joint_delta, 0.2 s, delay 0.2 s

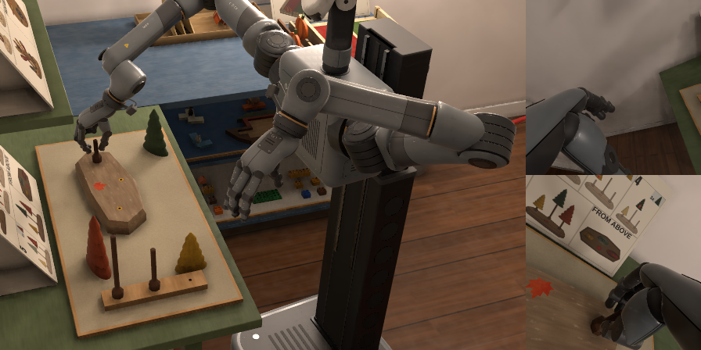R joints 86 103 -106 107 -110 36 -130, 526 -404 101, 0 0 -100, 97 -25 1, 18, tips 17 29 123, 25 64 125, 6 64 125, -13 40 67. L joints 67 130 -29 140 109 -76 59, 416 314 417, 0 0 -100, -96 -28 0, 96, tips 17 13 122, 29 -106 123, 6 -107 125, -18 -107 121. Torso joints 627. Camera 964 1304 1297, -40 -70 -59, -89 46 5

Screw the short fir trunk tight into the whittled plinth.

R497503499496509489490495t500504500i499495500m500495500r500500500 L500500501500500499501500
